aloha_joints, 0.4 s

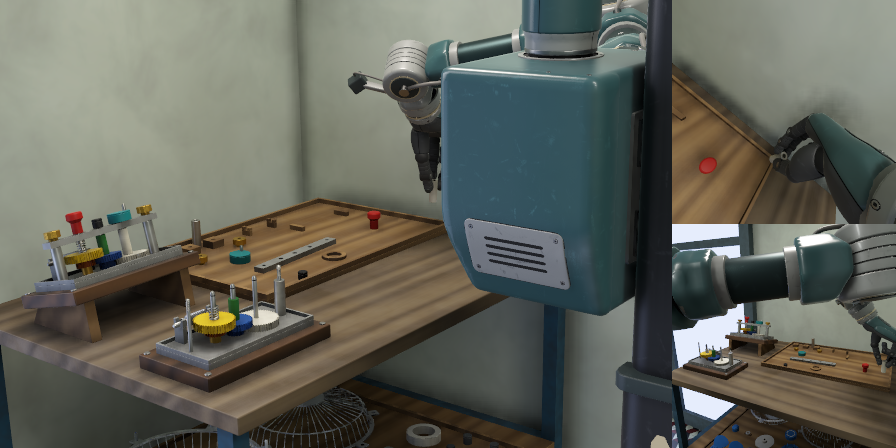R joints 109 65 -120 87 -118 87 -73, 547 -495 86, 1 0 -100, 12 -99 0, 5, tips 16 36 125, 24 55 125, 6 57 126, -10 41 61, -21 40 56. Torso joints 626. Camera -471 956 518, 62 -74 -27, -77 -64 -3
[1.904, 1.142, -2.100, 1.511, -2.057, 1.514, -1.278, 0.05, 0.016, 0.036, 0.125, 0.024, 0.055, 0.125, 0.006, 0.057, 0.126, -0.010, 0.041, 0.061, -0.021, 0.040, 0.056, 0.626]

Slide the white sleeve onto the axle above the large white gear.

[1.945, 1.116, -2.061, 1.639, -2.028, 1.648, -1.188, 0.01, 0.015, 0.041, 0.123, 0.023, 0.054, 0.125, 0.006, 0.054, 0.125, -0.010, 0.041, 0.061, -0.021, 0.040, 0.055, 0.626]
